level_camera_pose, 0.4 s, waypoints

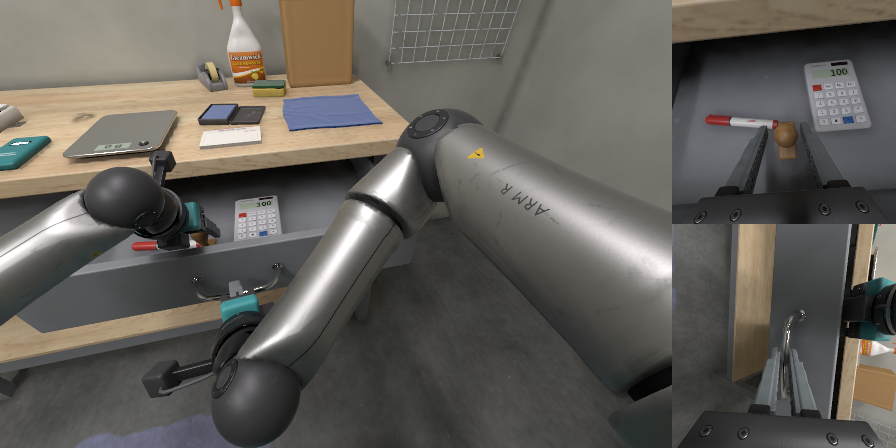R -156 367 251, -40 50 76, -10 -85 51, 11. L -259 362 378, -13 80 59, 97 0 22, 47. Camera 416, 0 66 75, 100 0 0
R461592313460550576490415551011 L435590345487580559597500522047

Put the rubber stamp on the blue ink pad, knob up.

R461592312459551576488415551000 L435591344486579559597500523000
